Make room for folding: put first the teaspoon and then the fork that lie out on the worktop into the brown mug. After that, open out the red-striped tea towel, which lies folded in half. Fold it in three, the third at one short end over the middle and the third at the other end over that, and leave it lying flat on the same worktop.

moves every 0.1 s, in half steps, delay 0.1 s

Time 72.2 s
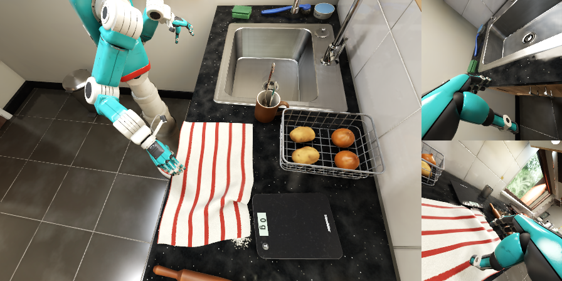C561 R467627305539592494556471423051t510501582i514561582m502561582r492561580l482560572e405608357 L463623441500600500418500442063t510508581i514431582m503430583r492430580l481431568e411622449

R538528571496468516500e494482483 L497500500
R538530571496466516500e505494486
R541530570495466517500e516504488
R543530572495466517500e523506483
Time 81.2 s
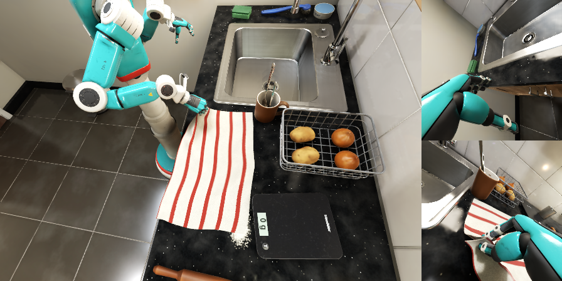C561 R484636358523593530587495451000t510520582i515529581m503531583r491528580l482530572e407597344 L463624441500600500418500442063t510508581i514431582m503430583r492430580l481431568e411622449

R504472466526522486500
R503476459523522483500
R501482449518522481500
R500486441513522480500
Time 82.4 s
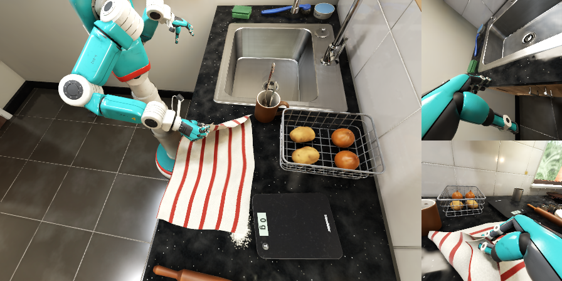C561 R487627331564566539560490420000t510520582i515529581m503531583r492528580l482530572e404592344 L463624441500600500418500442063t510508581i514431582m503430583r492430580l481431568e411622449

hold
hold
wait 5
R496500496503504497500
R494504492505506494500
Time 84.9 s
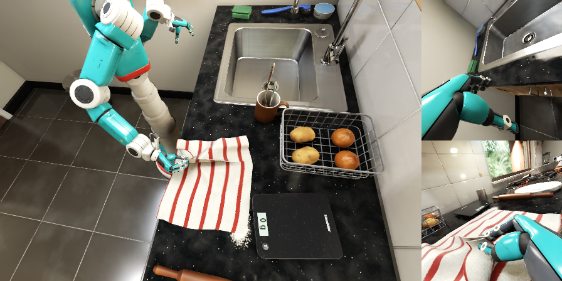C561 R467643308593532516519493402000t510520582i515529581m503531583r492528580l482530572e404601350 L463624441500600500418500442063t510508581i514431582m503430583r492430580l481431568e411621448

R468512487500512497500
R478508491499508499500
R487504496
hold
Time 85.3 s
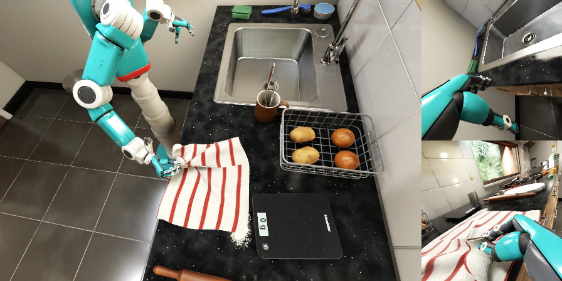C561 R461646306595530509512492401000t510520582i515529581m503531583r492528580l482530572e404602351 L463624441500600500418500442063t510508581i514431582m503430583r492430580l481431568e411621448

hold
hold
hold
hold
R499496504497504500500
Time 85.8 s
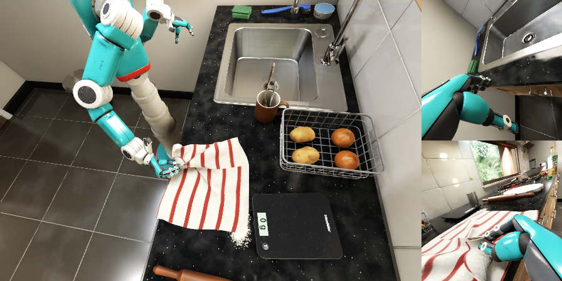C561 R461646306595531509512492401000t510520582i515529581m503531583r492528580l482530572e404602351 L463624441500600500418500442063t510508581i514431582m503430583r492430580l481431568e411621448

R499492507496510502500
R499486513493516502500
R501484517490520505500e481516545
R501486514492518506500e486516542
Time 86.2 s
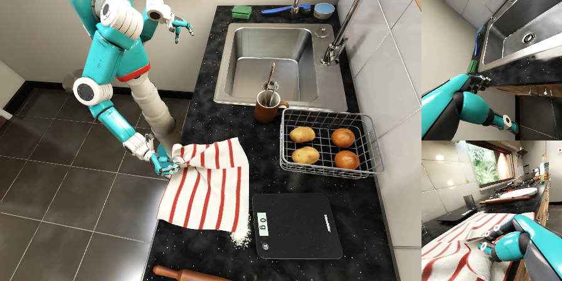C561 R461644308594533497502487401000t510520582i515529581m503531583r492528580l482530572e401604358 L462624441500600500418500442063t510508581i514431582m503430583r492430580l481431568e411622448

R499490510494514503500e493514531
R499494504
hold
R499498501
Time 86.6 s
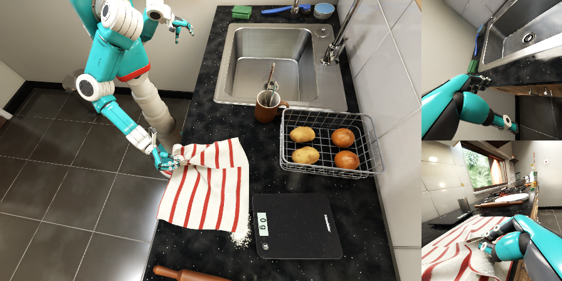C561 R461642309594534491496485401000t510520582i515529581m503531583r492528580l482530572e400606362 L463624441500600500418500442063t510508581i514431582m503430583r492430580l481431568e411622448

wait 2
R497498500499500501500t501511497i499498499m499499499r499503501l499502501
Rt500499500i500510503m499511502r498514503l496511502
R497498500500500500500t500486501i500525503m499524501r498527502l498523501
Rt500481500i500528502m500525500r500526500l501527499
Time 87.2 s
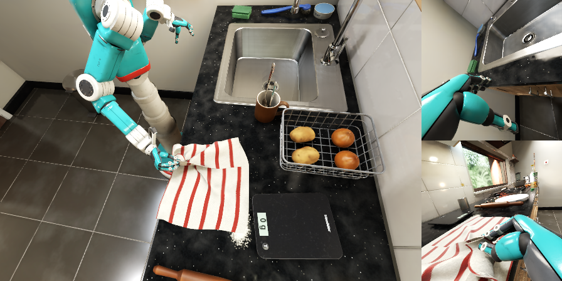C561 R461642309593535491496484401002t510520582i515531582m502533583r491532581l481533573e400606362 L463624441500600500418500442063t510508581i514431582m503430583r492430580l481431568e411622448

Ri499523499l502521497
Ri499514497m501510498r502508498
Rr502506499l501505498
Rr501504499
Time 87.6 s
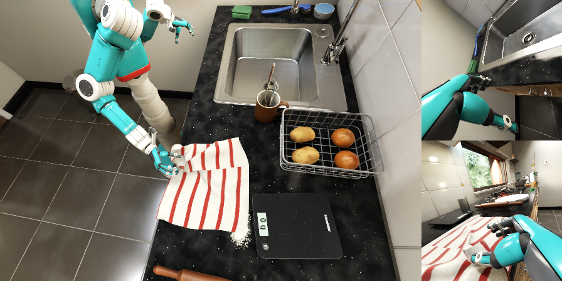C561 R461642309593534491496485401047t510502582i514558584m503559583r491558581l481560571e400606362 L463624441500600500418500442063t510508581i514431582m503430583r492430580l481431568e411622448

R499500499i500502499l501500500
R498498496e501494490
R497496492e499490486
R495492487l500501500e499488483
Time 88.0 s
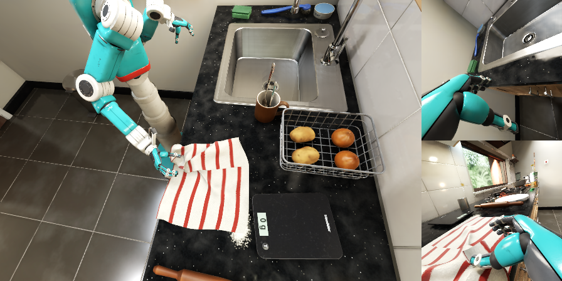C561 R461642308593534491496485401050t510501582i514561583m503560583r492561580l482561571e400606361 L463624441500600500418500442063t510508581i514431582m503430583r492430580l481431568e411622448

R495490485e501488482
R493488478e502486477
R493488475e503482473
R495488473e504482472
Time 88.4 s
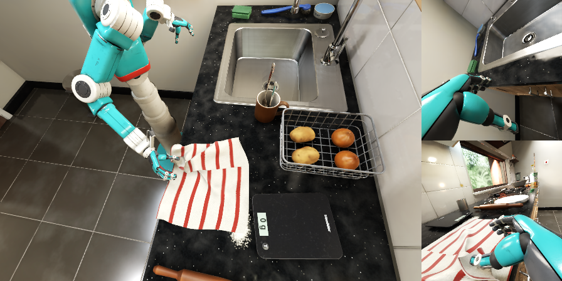C561 R460640304593534491496485401050t510501582i514561583m503560583r492561580l482562571e400602356 L463624441500600500418500442063t510508581i514431582m503430583r492430580l481431568e411622448

R492486476
R489482479
R482474484
R477466492
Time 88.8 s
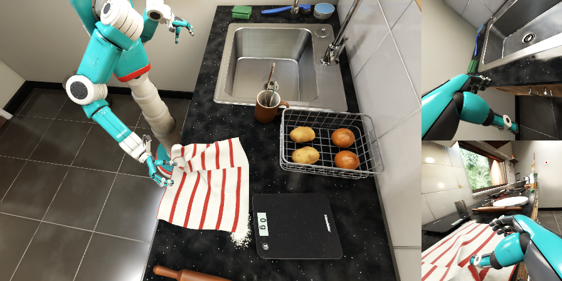C561 R459638299593534491496485401050t510501582i514561583m503560583r492561580l482562571e400599353 L463624440500600500418500442063t510508581i514431582m503430583r492430580l481431568e411622448

R474464498
R473464503
R478470504
R485478502
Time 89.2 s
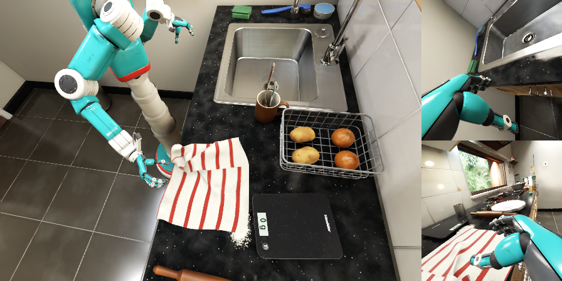C561 R454630298593534491496485401050t510501582i514561583m503560583r492561580l482562571e395592353 L462624441500600500418500442063t510508581i514431582m503430583r492430580l481431568e411622448

R492486500
hold
hold
hold
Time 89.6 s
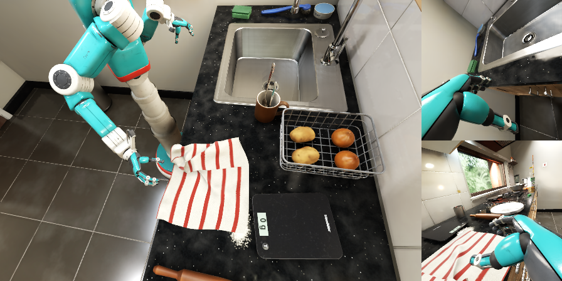C561 R452628298593534491496485401050t510501582i514561583m503560583r492561580l482562571e394592354 L462624441500600500418500442063t510508581i514431582m503430583r492430580l481431568e411622448

hold
hold
R499500504
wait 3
R506498503499500504500
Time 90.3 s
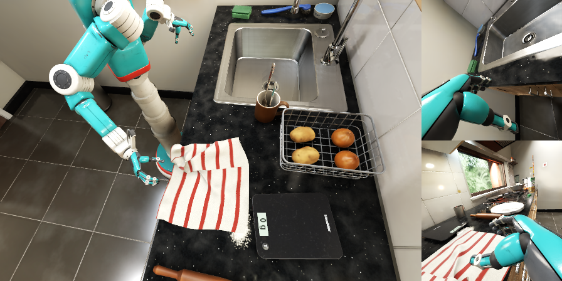C561 R453628298593534491496485401050t510501582i514561583m503560583r492561580l482562571e394592354 L462624441500600500418500442063t510508581i514431582m503430583r492430580l481431568e411622448

R516498504499500510500
R530500509502500518500
R543500512503500527500
R552500518503498532500e539582544
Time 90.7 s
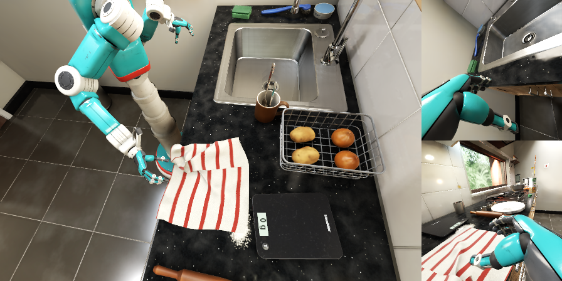C561 R457628299590543491497485401050t510501582i514561583m503560583r492561580l482562571e394595356 L462623440500600500418500442063t510508581i514431582m503430583r492430580l481431568e411622448

R553500519504500537500e548566525
R554500515503502538500e547542499
R556500513502502540500e540522477
R557500515502502540500e540510463
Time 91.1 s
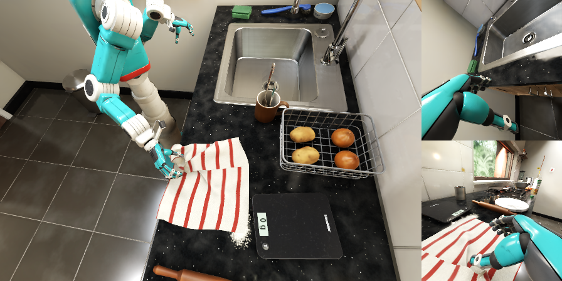C561 R469629303575565492501486401050t510501582i514561583m503560583r492561580l482562571e403609362 L463624441500600500418500442063t510508581i514431582m503430583r492430580l481431568e411621448

R559500516503502538500e546506458
R559502516503500538500
R559504519503500538500
R560512520503500538500
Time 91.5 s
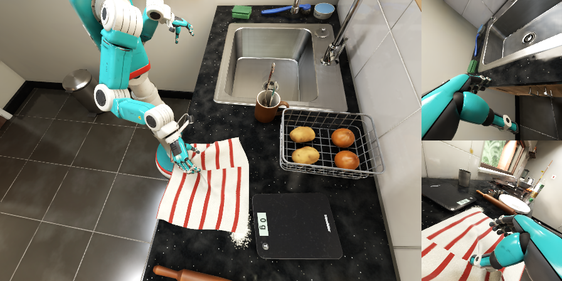C561 R481630306554584493504489401050t510501582i514561583m503560583r492561580l482562571e413611354 L463624441500600500418500442063t510508581i514431582m503430583r492430580l481431568e410621448

R560520523503500538500
R562530527503500538500
R563536528503500538500
R565540530502500537500
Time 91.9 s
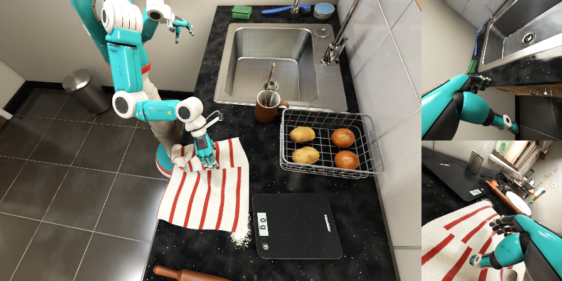C561 R494636311529596494506492401050t510501582i514561583m503560583r492561580l482562571e429611348 L463624441500600500418500442063t510508581i514431582m503430583r492430580l481431568e410621449

R565542530502500537500
R561538529503500535500
R551532525503500530500
R536524520502500521500
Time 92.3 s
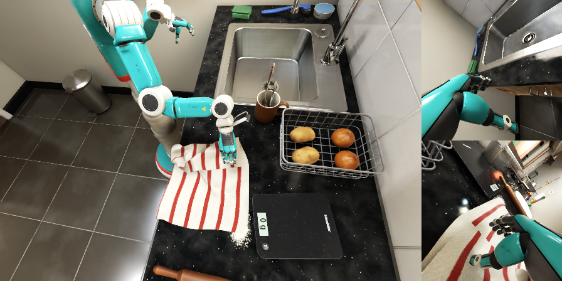C561 R508646318500600495508495400050t510501582i514561583m503560583r492561580l482562571e453609349 L463624441500600500418500442063t510508581i514431582m503430583r492430580l481431568e410621449

R522514512501500514500
R509504505
hold
R496498502500500500500
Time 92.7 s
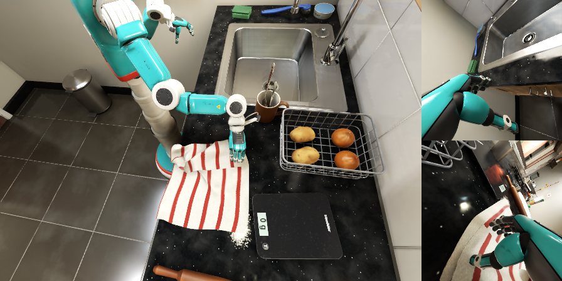C561 R511648319494600495508496400050t510501582i514561583m503560583r492561580l482562571e459607351 L463624441500600500418500442063t510508581i514431582m503430583r492430580l481431568e410622449

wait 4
R494498500
hold
hold
hold
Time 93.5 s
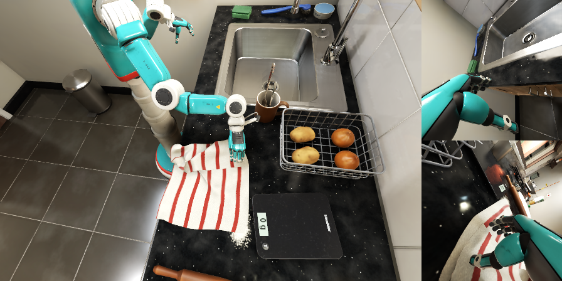C561 R511648319494600496508496400050t510501582i514561583m503560583r492561580l482562571e459608351 L463624441500600500418500442063t510508581i514431582m503430583r492430580l481431568e410622449

R494504500
R491512498
R491518498
R491522498
R493516499
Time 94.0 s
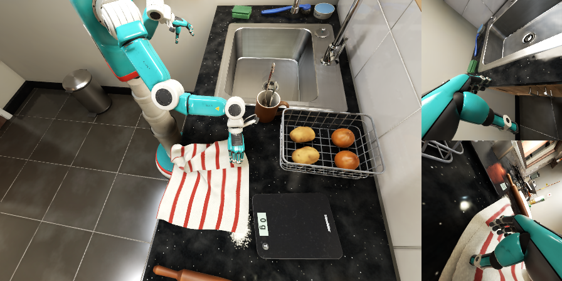C561 R510651319494600496508496400050t510501582i514561583m503560583r492561580l482562571e459608351 L463624441500600500418500442063t510508581i514431582m503430583r492430580l481431568e410622449

R494510500
hold
hold
hold
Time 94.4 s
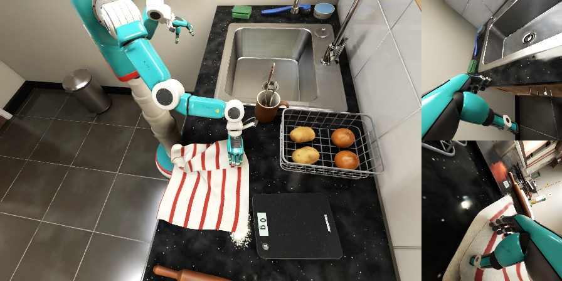C561 R510653319494600496508496400050t509501582i514561583m503560583r492561580l482562571e459609352 L463624441500600500418500442063t510508581i514431582m503430583r492430580l481431568e410621449

Rt501500500
Rt501504500i500495500m500495500r500495500l500496501
R497500503
R496500504t500505500i500495500m500495500r500495500l500496501
R495498506t501505500i500495500m500495500r500495500l500494500
R495498506t501505500i500495500m500495500r500495500
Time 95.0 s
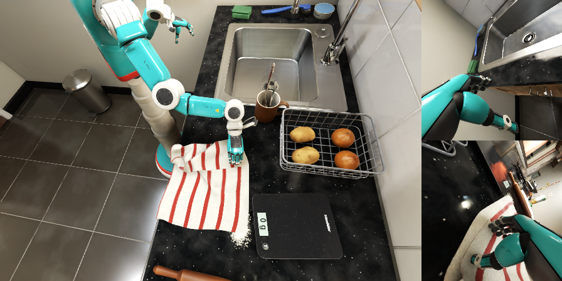C561 R510653319494600496508496400043t509503582i514556583m503555583r492556580l482558572e459609352 L463624441500600500418500442063t510508581i514431582m503430583r492430580l481431568e410621448

R497500506t500505500i500495500m500495500r500495500l500495500
R497500506t500505500i500495500m500495500r500495500l500495500
R496498507t500505500i500495500m500495500r500495500l500494500
R496498507t501505500i500495500m499495500r500495500l500495500
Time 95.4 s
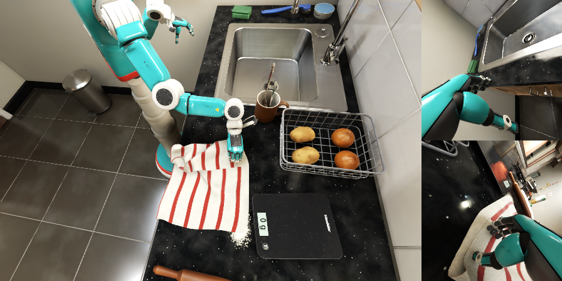C561 R510653320494600496508496400032t509507582i514550583m503549583r492550580l482550572e458609352 L463624441500600500418500442063t510508581i514431582m503430583r492430580l481431568e410621448

R497500506t501505500i500495500m499495500r500495500l500495500
R497500506t500505500i500495500m500495500r500495500l500495500
R496498507t501505500i500495500m500495500r500495500l500495500
R496498507t501505500i500495500m500495500r500495500l500495500
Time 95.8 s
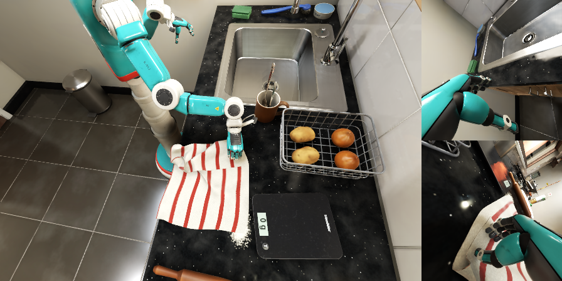C561 R510653321494600496508496400022t509512582i514544583m503543583r492544580l482544572e458610352 L463624441500600500418500442063t510508581i514431582m503430583r492430580l481431568e410621448

R495500506t501505500i500495500m500495500r500495500l500495500
R495500506t500505500i500495500m500495500r500495500l500495500
R496498507t500505500i500494500m500495500r500495500l500495500
R497500506t500505500i500494500m500495500r500495500l500495500
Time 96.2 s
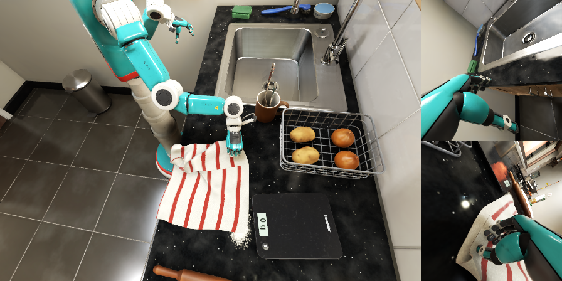C561 R510653323494600496508496400013t510516582i514539583m503538583r492538580l481539572e458610353 L463624441500600500418500442063t510508581i514431582m503430583r492430580l481431568e410621448

R497500506t500505500i500493499m500495500r500495500l500495500
R497500506t500506500i500492498m500495500r500494500l501495500
R496500504t500506500i500493498m500495500r500494500l501496500
Rt500506500
